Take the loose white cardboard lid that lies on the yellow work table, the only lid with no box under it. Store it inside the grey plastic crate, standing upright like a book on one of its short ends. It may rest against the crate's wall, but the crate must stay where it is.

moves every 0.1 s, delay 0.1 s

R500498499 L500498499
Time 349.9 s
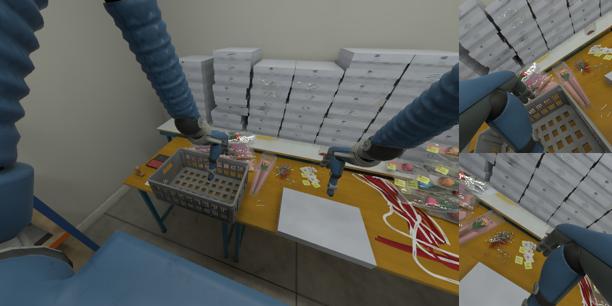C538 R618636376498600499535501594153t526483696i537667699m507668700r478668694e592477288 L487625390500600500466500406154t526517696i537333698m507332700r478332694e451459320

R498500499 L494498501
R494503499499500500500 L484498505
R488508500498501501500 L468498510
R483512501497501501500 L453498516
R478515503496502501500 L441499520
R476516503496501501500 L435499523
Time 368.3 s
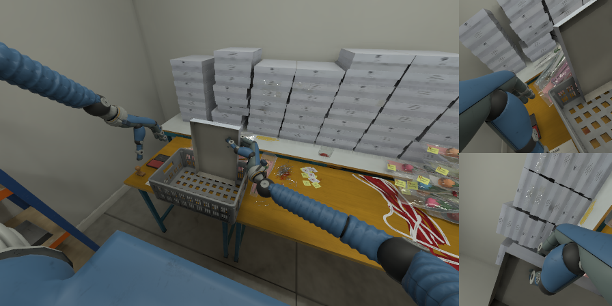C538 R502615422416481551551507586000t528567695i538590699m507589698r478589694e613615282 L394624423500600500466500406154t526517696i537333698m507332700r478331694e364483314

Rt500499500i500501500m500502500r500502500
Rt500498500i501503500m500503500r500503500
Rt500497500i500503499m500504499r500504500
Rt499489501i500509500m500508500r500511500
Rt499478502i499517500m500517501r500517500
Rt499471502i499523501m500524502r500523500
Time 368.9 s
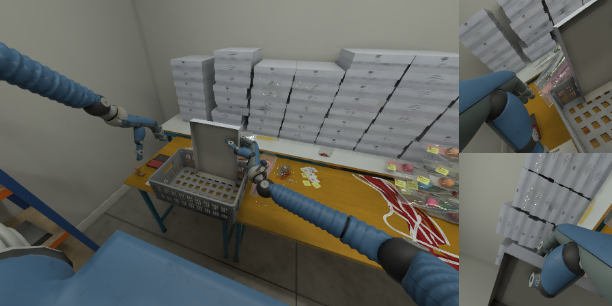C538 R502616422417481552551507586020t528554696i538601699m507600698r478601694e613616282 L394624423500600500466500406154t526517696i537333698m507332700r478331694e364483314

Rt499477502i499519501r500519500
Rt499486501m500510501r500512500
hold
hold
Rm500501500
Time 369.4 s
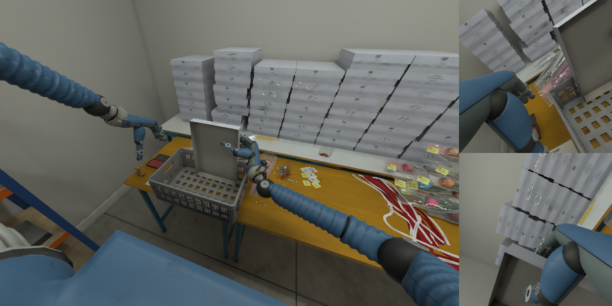C538 R502616422417480551551507586063t526530698i537620700m507620700r478621694e613616282 L394624423500600500466500406154t526517696i537333698m507332700r478331694e364483314

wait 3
R504497497t500492500i500508500m500508500r500507500
R508496495t500484500i500516500m500516500r500516500
R518493491t500477500i500522500m500522500r500521500
R529490484t500479500i500520500m500520500r500520500e524498488
R541488477e535496480
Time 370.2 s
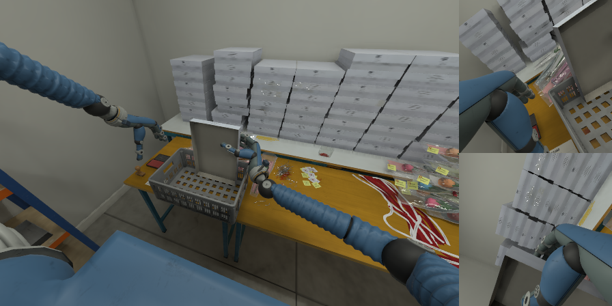C538 R506614420417481552552507585109t526507698i537643700m507643700r478643694e617615280 L395624423500600500466500406154t526517696i537333698m507332700r478331694e364483314

R550487470e544495473
R556485466e549491468
R559483465e550490465
R555483467e544490466
R545485471e535492470
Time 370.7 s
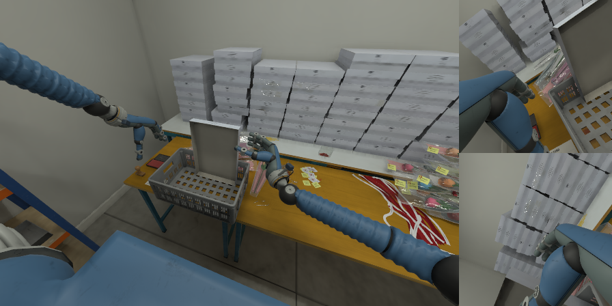C538 R527610408417482553552508585120t526501698i537648700m507648700r478648694e638610267 L394624423501600500466500406154t526517696i537333698m507332700r478331694e364483314

R531489478r500501500e522495478
R516492487e509500488
hold
hold
R501498499
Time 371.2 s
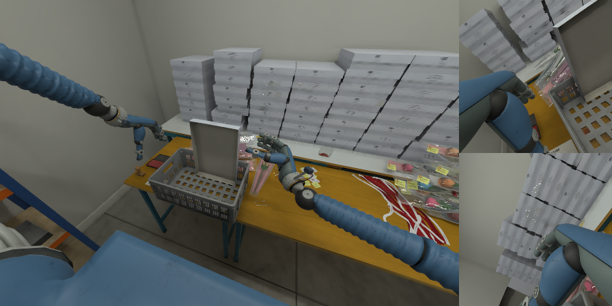C538 R535607403417481552551507586120t526501698i537648700m507648700r478649694e644608261 L394624424500600500466500406154t526517696i537333698m507332700r478331694e364484314

hold
hold
hold
R501498498
R501498497
hold
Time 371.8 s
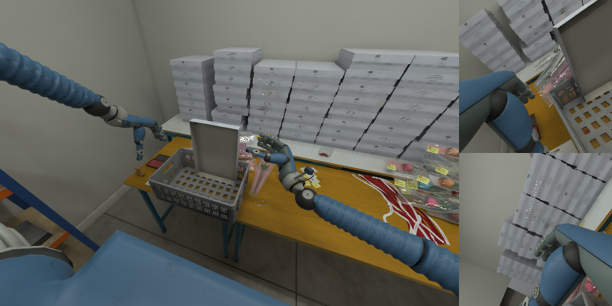C538 R535607403417481552551507586120t526501698i537648700m507648700r478649694e644609261 L394624424500600500466500406154t526517696i537333698m507332700r478331694e364483314

hold
hold
hold
hold
hold
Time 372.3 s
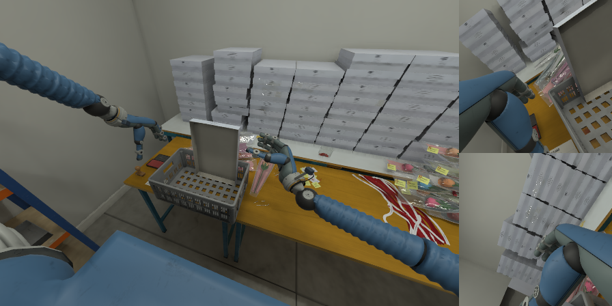C538 R535607402417481551551507586120t526501698i537648700m507648700r478649694e644609260 L394624424500600500466500406154t526517696i537333698m507332700r478331694e364484314

hold
hold
hold
hold
hold
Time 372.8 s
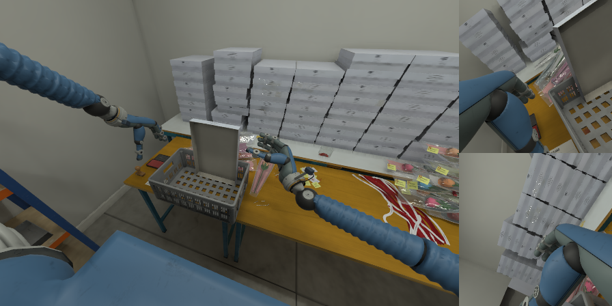C538 R535607402417480551551507586120t526501698i537648700m507648700r478649694e644609260 L394624424500600500466500406154t526517696i537333698m507332700r478331694e364484314

done
